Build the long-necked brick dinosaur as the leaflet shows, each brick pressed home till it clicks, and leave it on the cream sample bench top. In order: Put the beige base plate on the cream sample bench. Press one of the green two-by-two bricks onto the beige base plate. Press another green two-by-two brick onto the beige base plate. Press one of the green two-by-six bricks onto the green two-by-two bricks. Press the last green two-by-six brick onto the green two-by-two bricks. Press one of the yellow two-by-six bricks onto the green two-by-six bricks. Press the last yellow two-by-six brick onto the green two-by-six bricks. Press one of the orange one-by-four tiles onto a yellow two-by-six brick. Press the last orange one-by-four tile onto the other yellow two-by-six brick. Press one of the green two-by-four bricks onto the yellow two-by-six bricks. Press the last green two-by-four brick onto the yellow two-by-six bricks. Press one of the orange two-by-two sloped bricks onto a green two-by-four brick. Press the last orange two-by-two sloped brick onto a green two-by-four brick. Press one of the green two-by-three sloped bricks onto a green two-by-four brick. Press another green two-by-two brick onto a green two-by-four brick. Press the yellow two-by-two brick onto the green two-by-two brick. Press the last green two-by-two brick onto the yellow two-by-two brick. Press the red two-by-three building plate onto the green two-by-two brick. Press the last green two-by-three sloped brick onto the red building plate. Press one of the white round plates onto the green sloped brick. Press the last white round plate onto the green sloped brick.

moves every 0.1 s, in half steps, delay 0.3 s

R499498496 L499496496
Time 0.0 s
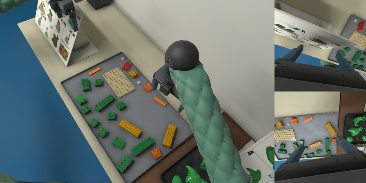C558 R535652342500600499571499429110e572649234 L430653437500600499571499430110e317651422

hold
L500498498
Re499502504 Le509500502
Re499498504 Le504494501
R500498498e498496502 Le504490501
Re498496502 Le504488501
Re500494500 Le502486500
Re500492500 Le502484500
Re500488500 Le500480498
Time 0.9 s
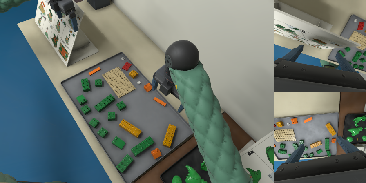C558 R535652343500600499571499429110e572648233 L430653437500600499571499430110e316649421

Re500488498 L501498496e502480500
Re500486498 Le502478500
Re498490500 Le502482500
R502498498e498486498 Le500478498
Re497482496 Le500472498
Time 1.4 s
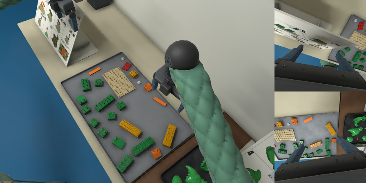C558 R535652343500600499571499429110e572644232 L430653437500600499571499430110e314643421

Re497482496 Le498470498
Re498482498 Le500470498
Re498482498 Le500470498
Re498480498 Le502472500
Re498482498 Le504476499
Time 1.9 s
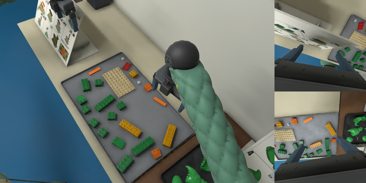C558 R535652342500600499571499429110e572639229 L431653437500600499571499430110e311636420

Re496482499 Le504474499
Re496480501 Le504472499
Re496480501 Le504470499
Re496482501 Le504472499
Re496482501 Le506474499
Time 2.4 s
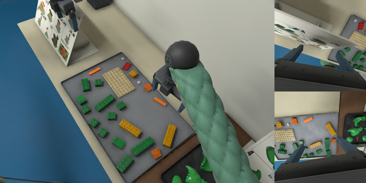C558 R535652343500600499571499429110e572634227 L431653437500600499571499430110e309628419

Re496478501 Le506472501
R499496496e496480501 Le506474501
Re496486503 Le508482500
Re495490505 L500494498e509486502
R500496498e495492507 Le511488502
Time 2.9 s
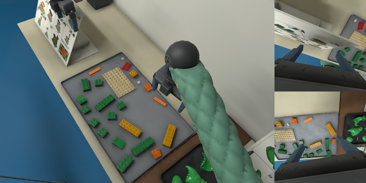C558 R535652343500600499571499429110e571627225 L431653437500600499571499430110e307619418

Re496494509
hold
R499496496e497498507 Le511500504
hold
hold
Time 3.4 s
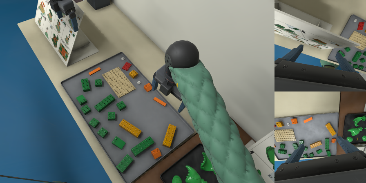C558 R535652343500600499571499429110e571624224 L431653437500600499571499430110e306614417

hold
hold
hold
R498498498500502500496 L495494497
R491502506500508500500e500488518 L479494496
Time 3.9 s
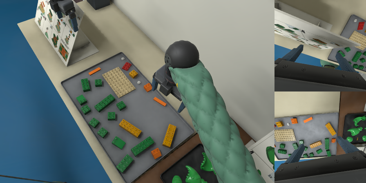C558 R535652342500600499571499429110e571623224 L431653437500600499571499430110e306613417

R483510518500516500500e502476522 L461496497
R473516530502528500500e495488540 L449496498
R464524537502536500500 L450496495
R461530540500540500500 L471496496
R461532542500542500500 L489496496
R464530544500542500500
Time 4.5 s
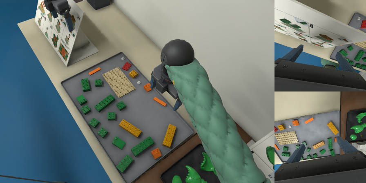C558 R531655347500600500560500420106e570621230 L422653437501600500571499430110e297610414

R461528542502540502500
R461528540502540500500
R459528539502540500500
R459528541500540500500
R463528542500540500500
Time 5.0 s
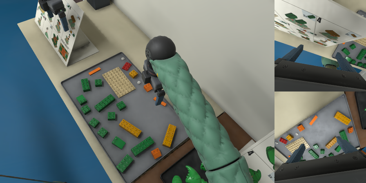C558 R522662358500600499530499405106e567626240 L420653437500600499571499430110e296610413

R461530542500542500500
R461530542502542500500
R461528540502540500500 L500496498
R461528540502540500500
R461528540502540500500
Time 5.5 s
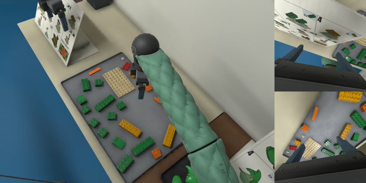C558 R512671369500600499494499400106e561632253 L420653437500600499571499430110e296610413

R462530544500540500500
R462528544500540500500
R459530543502542500500
R459530541502542500500
R461530540502540500500
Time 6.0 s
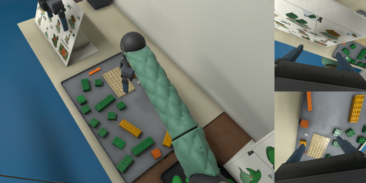C558 R503679380500600500459499409106e553639265 L420653437500600499571499430110e296610413

R465528539500540500500
R464532537500540500500
R478530525502532500500e463532530
R488526511502522500500
R498518500
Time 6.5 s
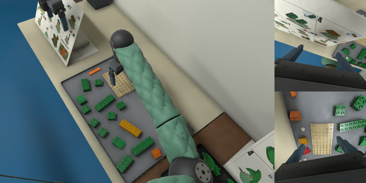C558 R493687392499600500429499430106e543645276 L420653437500600499571499430110e296610413

R500514498
hold
hold
R500496498500502500500
hold
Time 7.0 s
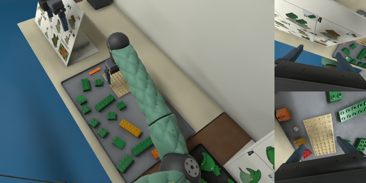C558 R490694395500600500418500443106e539651279 L420653437500600499571499430110e296610413

hold
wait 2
R499496496 L501494496
R501494494 L501494494
L501494494
hold
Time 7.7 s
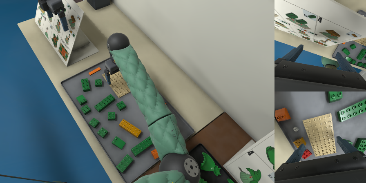C558 R490694396500600500418500443106e539651279 L420653437500600499571499430110e296610413

hold
hold
hold
R500496498
hold
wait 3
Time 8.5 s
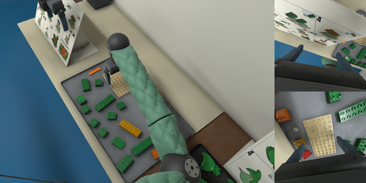C558 R490694395500600500418500443106e539651278 L420653437500600499571499430110e296610413

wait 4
R493500497
R489504496500498500500
R489516494
R495524495
R499530496
R502526498
R500520498
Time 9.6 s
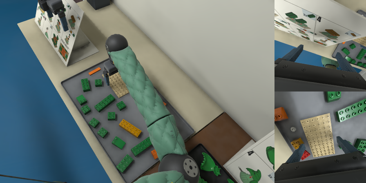C558 R488697395500600500418500442106e538651279 L420653437500600499571499430110e296610413

R500510498
hold
hold
hold
R499496496500500500460
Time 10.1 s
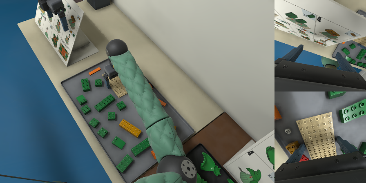C558 R488702395500600500418500442106e538654278 L420653437500600499571499430110e296610413

R499496496500500500460
R500496498500500500460
R500498498502500500460
R500498498502500500490
R500498498500500500490
R500498498500500500490
hold
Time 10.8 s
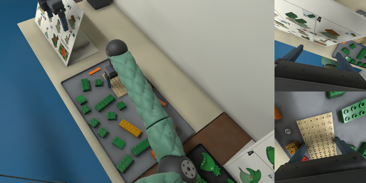C558 R488702395500600500418500442094e538654278 L420653437500600499571499430110e296610413

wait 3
R502474498
R508450498
R532434506
R557440511
R581462521500498500500e508474509
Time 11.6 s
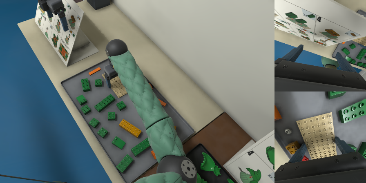C558 R488701395500600500418500442094e538654278 L420653437500600499571499430110e296610413

R592490525
R599508526
R601508525
R600510523502498500500
R596510524
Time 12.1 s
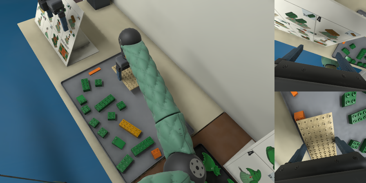C558 R503691399499600500419499442094e542646278 L420653437500600499571499430110e296610413

R598512524
R592514523500498498500
R566522516
R541528510
R515526503502500500500
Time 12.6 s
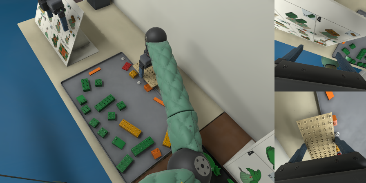C558 R529694406499600500419499441094e543641279 L420653437500600499571499430110e296610413

R502516500
hold
hold
hold
hold
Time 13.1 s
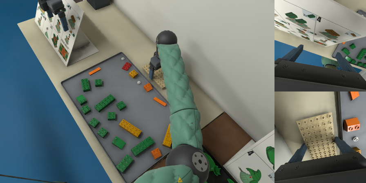C558 R539701409500600500420500440094e542641281 L420653437500600499571499430110e296610413

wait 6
R502502498500498500500
R502506498
R500508498
R500504498
R500502498
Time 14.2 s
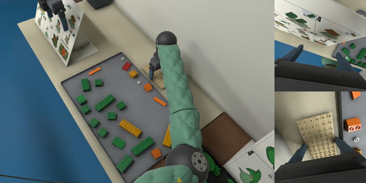C558 R539702409500600500420500440094e542641281 L420653437500600499571499430110e296610413

hold
R499498496
hold
hold
hold
R500498498502500500514
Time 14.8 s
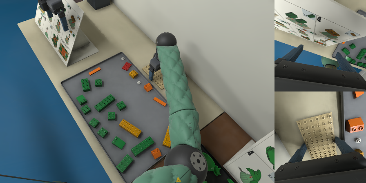C558 R539703409500600500420499440094e541642281 L420653437500600499571499430110e296610413

R500498498502500500510
hold
hold
hold
R500496498500500500500
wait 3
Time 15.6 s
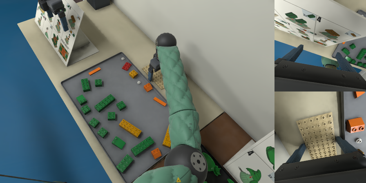C558 R539704409500600500420500440104e541642281 L420653437500600499571499430110e296610413

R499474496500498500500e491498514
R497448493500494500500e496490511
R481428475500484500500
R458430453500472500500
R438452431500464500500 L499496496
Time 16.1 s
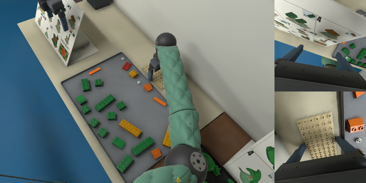C558 R539701409500600500421500439104e542641281 L420653437500600499571499430110e296610413

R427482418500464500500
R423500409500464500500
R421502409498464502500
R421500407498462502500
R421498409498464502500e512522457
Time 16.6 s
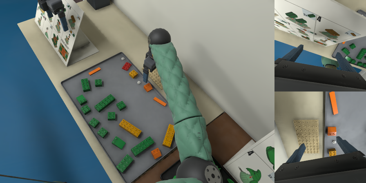C558 R527690397500600500437501422104e549640271 L420652437500600499571499430110e296610413

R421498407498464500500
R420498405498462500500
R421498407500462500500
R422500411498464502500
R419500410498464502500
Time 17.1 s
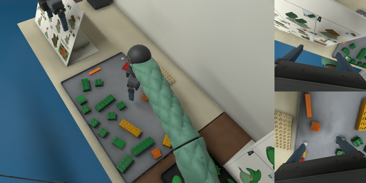C558 R508690374500600500465500406104e555644257 L420653437500600499571499430110e296610413

R424500413498464502500
R442512434498472500500
R466524460498480500500
R484526483
R495518493500496502500
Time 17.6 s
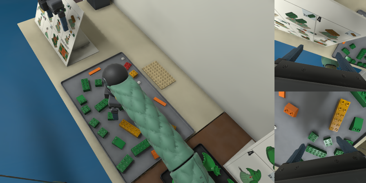C558 R488690352500600500496500400104e558645247 L420653437500600499571499430110e296610413

hold
hold
hold
hold
hold
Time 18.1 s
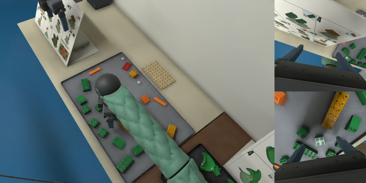C558 R483695347500600500506500400104e558648245 L420653437500600499571499430110e296610413

hold
R500498498
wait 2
R500498498500500500460
R500498498500500500460
R500498498500500500460
R500498498500500500460
R500496498500500500480
hold
